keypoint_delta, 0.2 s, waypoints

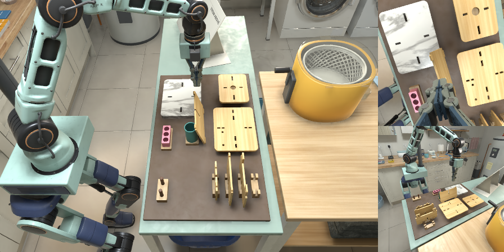R -8 723 760, 1 100 -1, 100 -1 -2, 0. Base. Camera 953, -4 79 61, 100 5 0

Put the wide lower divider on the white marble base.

R512496480499501501499501501 B500500500
